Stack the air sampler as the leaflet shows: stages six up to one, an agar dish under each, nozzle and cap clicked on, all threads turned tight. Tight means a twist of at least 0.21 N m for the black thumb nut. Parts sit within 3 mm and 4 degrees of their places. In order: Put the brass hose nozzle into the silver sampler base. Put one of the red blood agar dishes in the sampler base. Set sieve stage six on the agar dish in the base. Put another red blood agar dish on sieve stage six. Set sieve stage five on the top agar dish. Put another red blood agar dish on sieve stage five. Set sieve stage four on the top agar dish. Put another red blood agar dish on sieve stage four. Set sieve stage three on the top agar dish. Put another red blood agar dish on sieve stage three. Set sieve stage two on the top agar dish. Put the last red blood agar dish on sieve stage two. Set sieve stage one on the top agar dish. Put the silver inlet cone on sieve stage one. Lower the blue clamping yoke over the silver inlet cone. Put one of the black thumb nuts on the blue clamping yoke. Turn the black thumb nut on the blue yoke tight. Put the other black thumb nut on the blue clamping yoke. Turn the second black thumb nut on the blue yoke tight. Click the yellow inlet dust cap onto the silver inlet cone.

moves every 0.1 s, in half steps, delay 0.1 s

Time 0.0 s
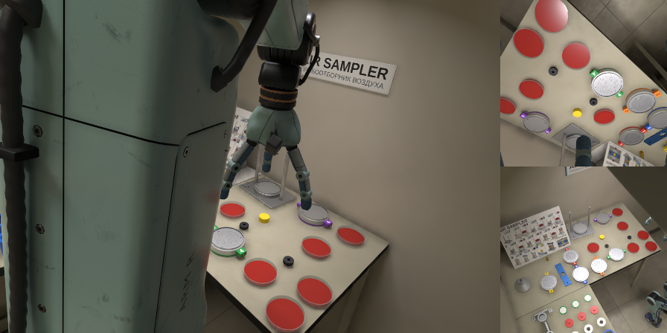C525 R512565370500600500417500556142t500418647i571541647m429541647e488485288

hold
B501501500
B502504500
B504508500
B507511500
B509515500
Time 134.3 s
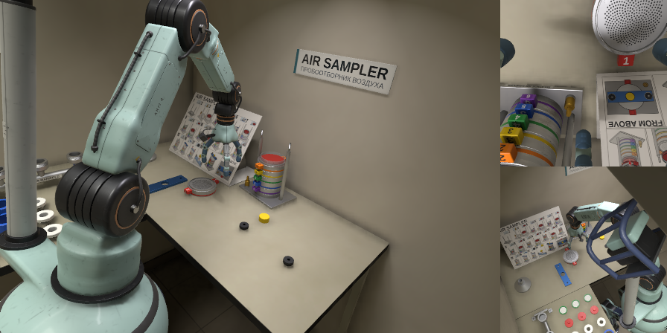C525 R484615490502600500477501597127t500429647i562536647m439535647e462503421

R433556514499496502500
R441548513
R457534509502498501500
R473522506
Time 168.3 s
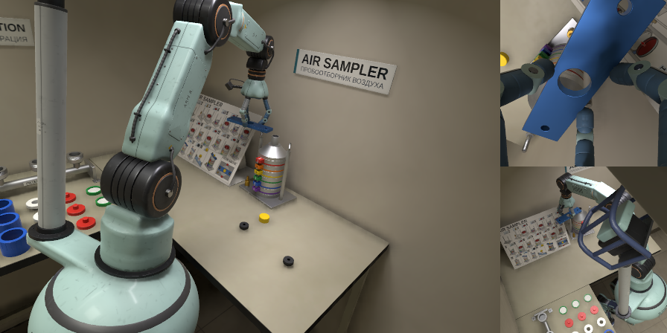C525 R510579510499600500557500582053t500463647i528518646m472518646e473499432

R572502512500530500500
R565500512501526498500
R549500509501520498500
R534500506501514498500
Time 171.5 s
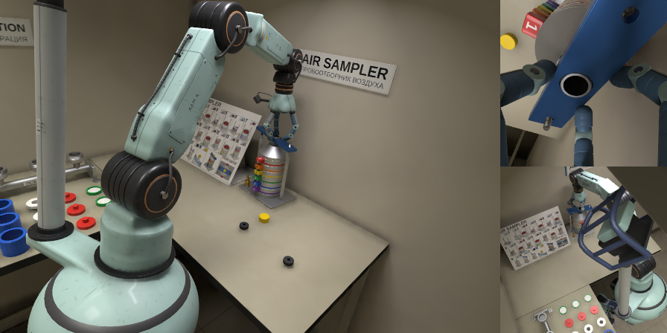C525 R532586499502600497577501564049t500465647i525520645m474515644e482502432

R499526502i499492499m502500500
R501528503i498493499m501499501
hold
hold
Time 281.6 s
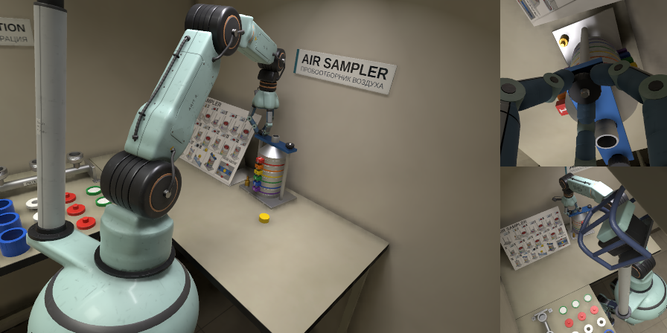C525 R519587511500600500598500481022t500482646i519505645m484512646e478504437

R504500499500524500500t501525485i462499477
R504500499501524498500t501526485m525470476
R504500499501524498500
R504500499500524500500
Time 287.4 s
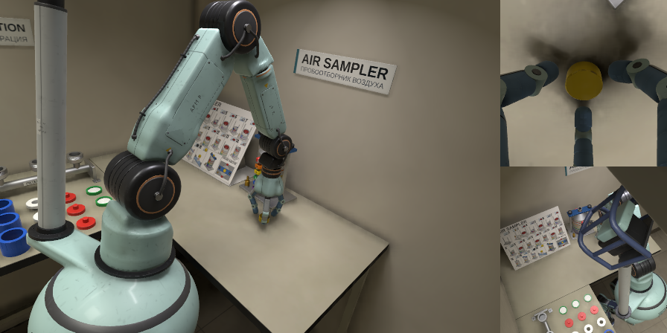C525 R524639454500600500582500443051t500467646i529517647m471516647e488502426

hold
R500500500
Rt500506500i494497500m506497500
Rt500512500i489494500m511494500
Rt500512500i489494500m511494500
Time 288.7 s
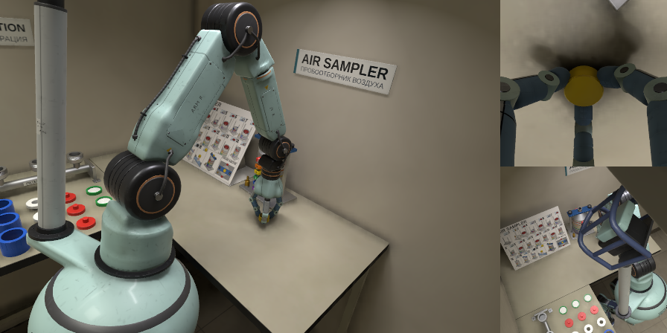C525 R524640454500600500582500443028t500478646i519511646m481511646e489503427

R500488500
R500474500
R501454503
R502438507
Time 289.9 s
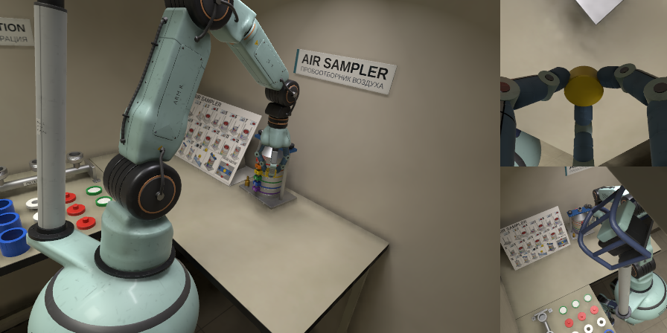C525 R526601465501600500585499447028t500478646i519511646m481511646e472491414

R508416549500494500500
R508424559500494500500
R510446568500494500500
R510466574
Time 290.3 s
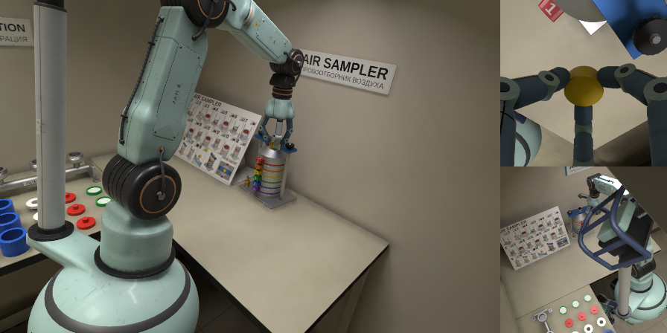C525 R528582475501600500587499451028t500478646i519511646m481511646e471491414

R511486573499496502500
R509498564
R507502551502498501500
R504504533503498499500
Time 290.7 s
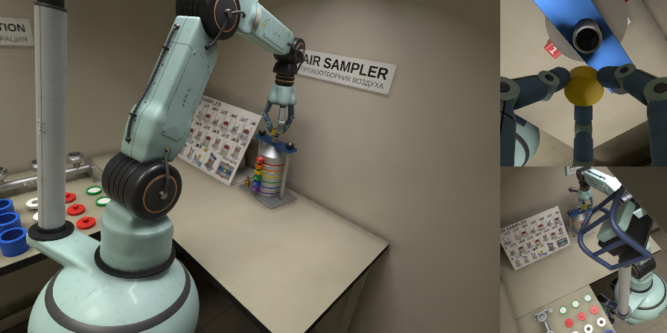C525 R530577490500600499589499454028t500478646i519511646m481511646e477496424

R503502518
Rt500515493i481490490
hold
hold
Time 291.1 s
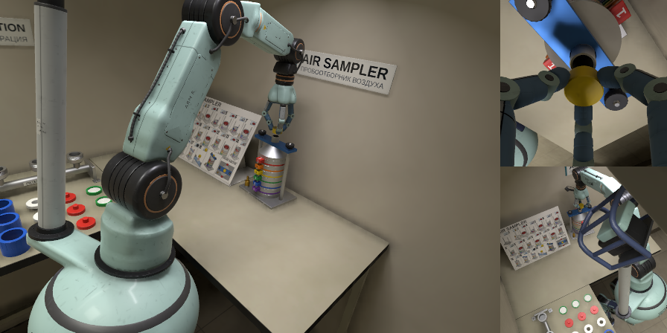C525 R531578495501600500589499454028t500478646i519511646m481511646e479498427

R498506506
R498514512499500502500
R500518513
R499516508
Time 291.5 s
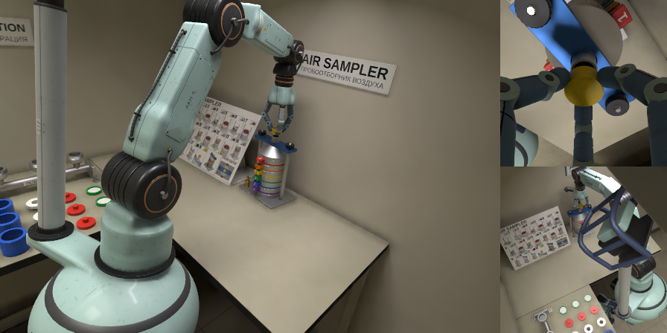C525 R530580497500600500589500454028t500478646i519511646m481511646e479499428

R499514504
R499512502
R500510500
R500510500
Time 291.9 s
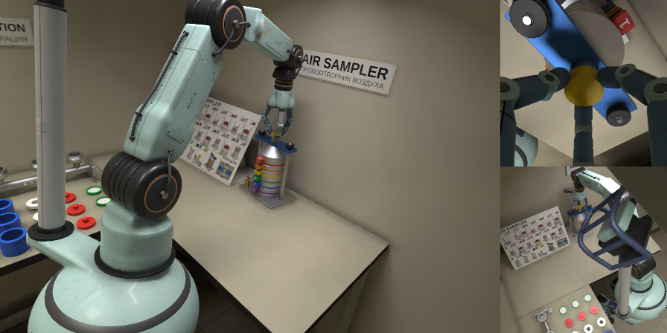C525 R530583497500600500589500454028t500478646i519511646m481511646e480500429

hold
hold
hold
R500506500t500524487i470484481m529482481
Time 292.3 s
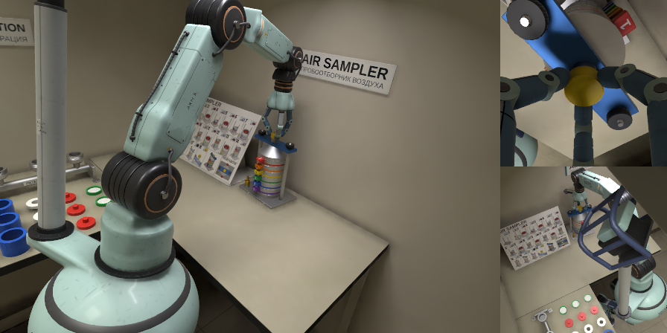C525 R530584497500600500589500454028t500478646i519511646m481511646e480500430

R500512500t500534478i460478466m540477466
R500514500t500534477i459477465m541476464
R500514500
R501514498
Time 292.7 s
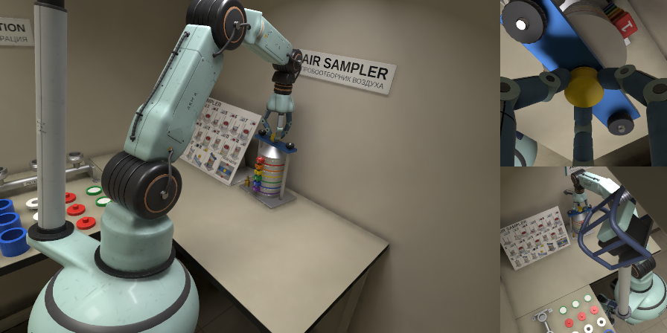C525 R530586498500600500589500454027t500479645i518511645m481510646e480501430

R501520498
R500524500
R500528500t500532479i460476464m541477464
R503530499
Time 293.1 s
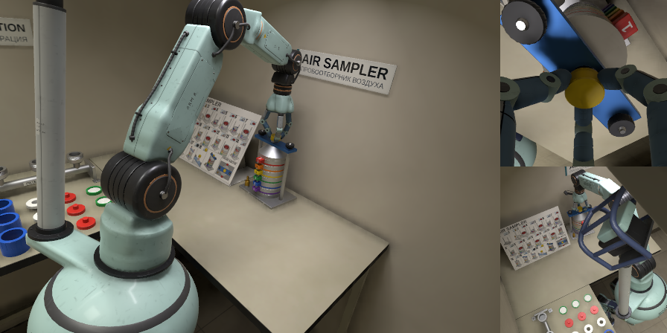C525 R530586498500600500589500454026t500480644i518512645m481511645e480501430

hold
hold
R500518500
R500510500
R500502500
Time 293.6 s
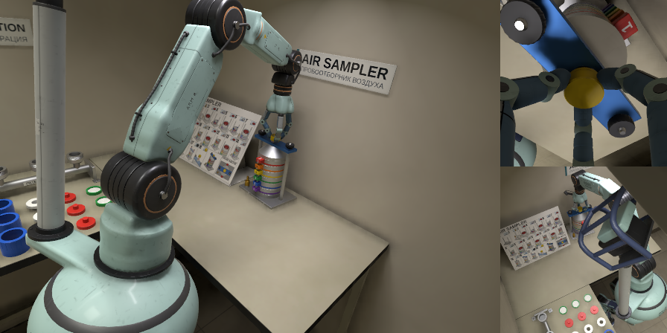C525 R530586497500600500589500454026t500479644i518511645m481510645e480501430

R501496498
R501496498
R500496500
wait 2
Rt500518491i477486486m524487486
Rt500499500i499500500m501500500
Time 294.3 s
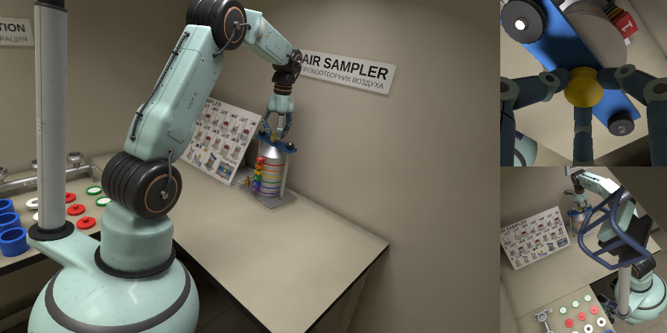C525 R530586497500600499589500454026t500479645i518511645m481510645e480501430

Rt500498500i501501500m499501500
Rt500496500i503502500m497502500
Rt500495500i505503500m495503500
Rt500493501i506504500m494504500
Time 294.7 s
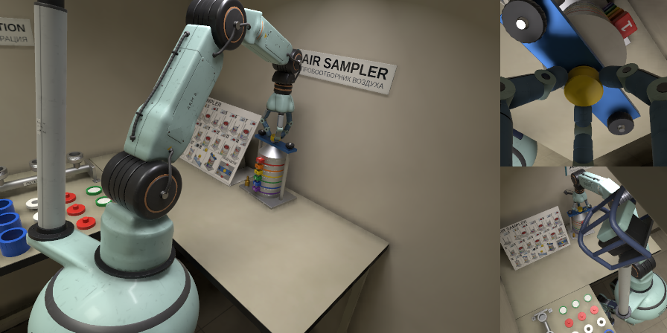C525 R530585497500600500589500454034t500475645i521513646m478512646e480501430

Rt500495501
Ri503501501m498502501
hold
hold
R500490500t500487501i511506500m489506500
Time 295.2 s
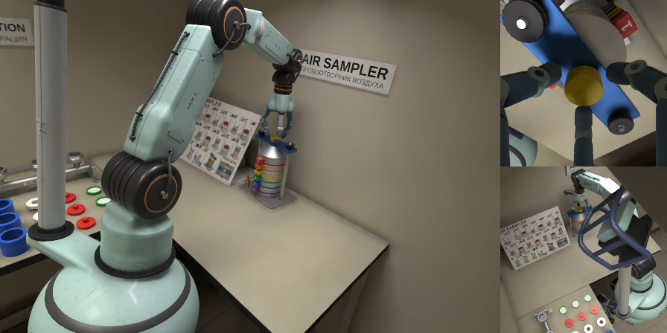C525 R530585497500600500589500454046t500469646i527515647m473516647e480501430

R499478497t500483501i515509500m485508500
R490466491t500485500
R480460483
R465460470
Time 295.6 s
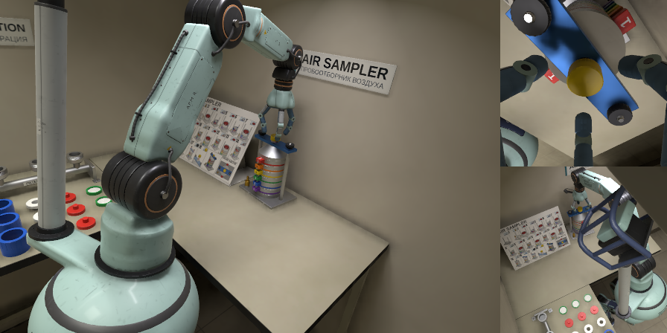C525 R530581497500600500589500454074t500455647i539522647m461522647e479499428

R452464460m499501500
R444464453
R442464450
R449470456
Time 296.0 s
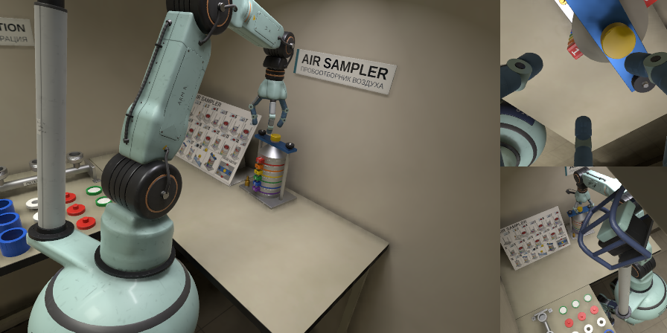C525 R520573489500600500589500454080t500452646i542524647m459524647e471492419

R459476464
R472482474
R480488483
hold
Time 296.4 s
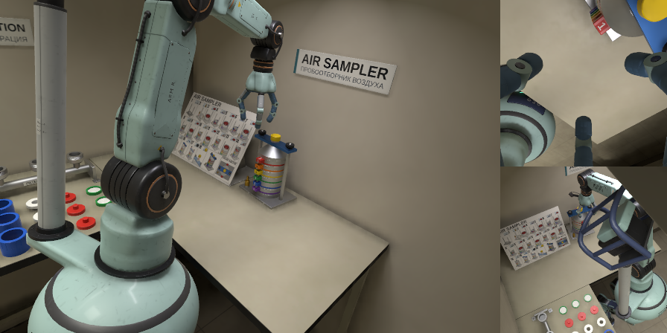C525 R511567481500600500589500454080t500452646i542524647m459524647e464488409

R497498497
hold
hold
hold
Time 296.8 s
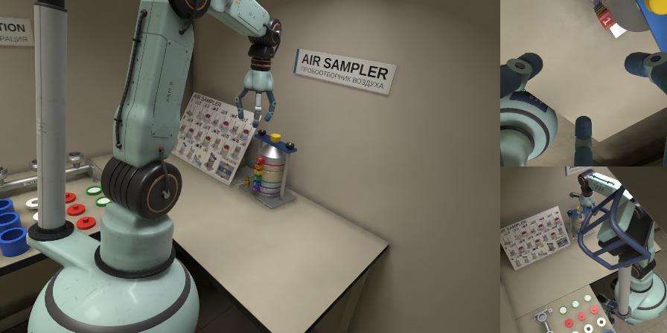C525 R509567480500600500589500454080t500452646i542524647m459524647e463487408

hold
hold
hold
hold
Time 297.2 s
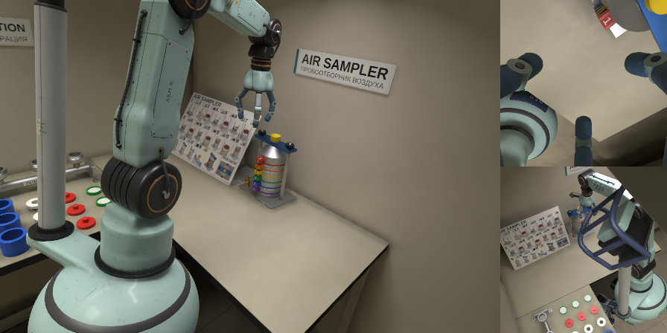C525 R509567480500600500589500454080t500452646i542524647m459524647e463487408

hold
hold
hold
hold
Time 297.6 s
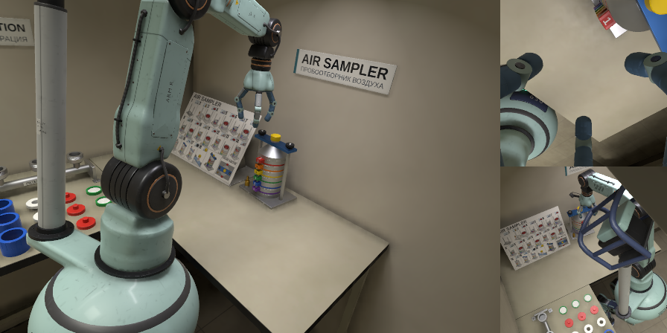C525 R509567480500600500589500454080t500452646i542524647m459524647e463487408

done
